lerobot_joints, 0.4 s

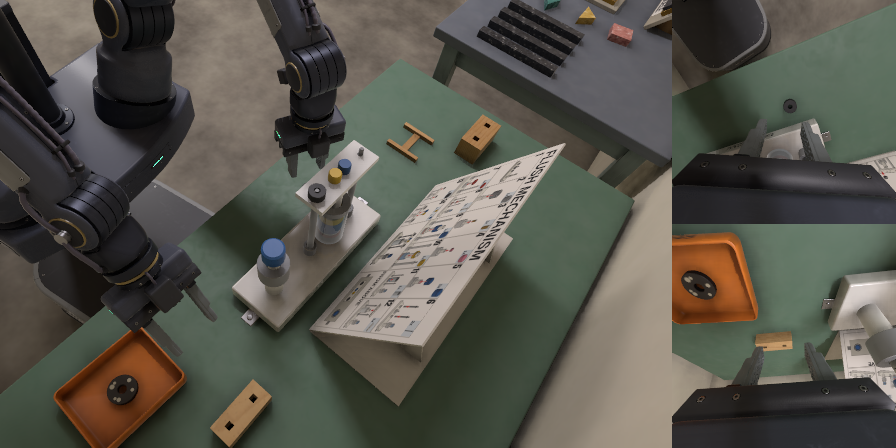R joints -54 30 -55 120 -17 10 29, 498 -199 114, 55 -9 -83, 16 99 0, 55. L joints -9 31 3 97 -25 59 -8, 473 158 99, -1 0 -100, 56 83 0, 46. Torso joints 405. Base. Camera 714 -297 758, -17 49 -86, 86 50 11
{"right_j1.pos": -54.0, "right_j2.pos": 30.3, "right_j3.pos": -55.1, "right_j4.pos": 119.8, "right_j5.pos": -16.8, "right_j6.pos": 9.6, "right_j7.pos": 28.9, "right_grip.pos": 50, "left_j1.pos": -9.1, "left_j2.pos": 31.3, "left_j3.pos": 2.7, "left_j4.pos": 97.1, "left_j5.pos": -24.7, "left_j6.pos": 58.5, "left_j7.pos": -8.5, "left_grip.pos": 42, "t1.pos": 405.2, "forward.pos": 0.0, "left.pos": 0.0, "turn_left.pos": 0.0}

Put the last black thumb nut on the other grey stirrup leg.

{"right_j1.pos": -54.0, "right_j2.pos": 30.3, "right_j3.pos": -55.1, "right_j4.pos": 119.8, "right_j5.pos": -16.8, "right_j6.pos": 9.6, "right_j7.pos": 28.9, "right_grip.pos": 50, "left_j1.pos": -8.9, "left_j2.pos": 35.8, "left_j3.pos": -2.0, "left_j4.pos": 99.2, "left_j5.pos": -24.6, "left_j6.pos": 50.4, "left_j7.pos": 4.6, "left_grip.pos": 42, "t1.pos": 405.3, "forward.pos": 0.0, "left.pos": 0.0, "turn_left.pos": 0.0}
